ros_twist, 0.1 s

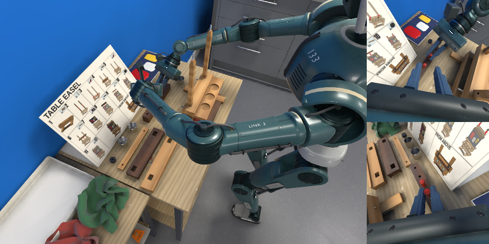R 644 28 93, 23 68 -69, 95 -32 0, 13. L 622 122 199, 27 -67 -69, -93 -37 0, 28. Base. Camera 248 690 921, 21 -53 -82, -92 -39 1

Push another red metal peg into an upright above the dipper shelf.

right_twist: {linear: {x: 0.001, y: -0.069, z: 0.120}, angular: {x: -0.09, y: -0.06, z: 0.07}}
right_gripper: {position: 0.000}
left_twist: {linear: {x: 0.000, y: 0.000, z: 0.000}, angular: {x: 0.00, y: 0.00, z: 0.00}}
left_gripper: {position: 0.028}
cmd_vel: {linear: {x: 0.000, y: 0.000}, angular: {z: 0.00}}
